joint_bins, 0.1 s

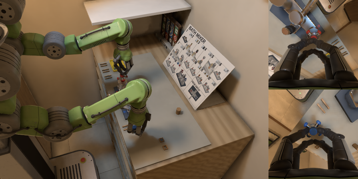R joints -1 -19 58 70 126 140 82, 463 -195 100, 1 0 -100, 71 71 0, 19, tips 18 -17 146, 18 18 146, -18 6 142, -18 -5 142. L joints -7 -16 83 40 50 -135 13, 501 141 155, 0 0 -100, -72 70 0, 0, tips 18 4 145, 18 -5 145, -18 -4 146, -18 4 147. Torso joints 847. Base. Camera 280 -682 896, 22 66 -72, 95 -32 0

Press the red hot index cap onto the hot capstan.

119 132 131 124 122 135 131 9 128 128 128 128 128 128 128 128 128 128 128 128 128 129 126 128 126 130 127 0 128 128 128 128 128 128 128 128 128 128 128 128 128 128 128 128
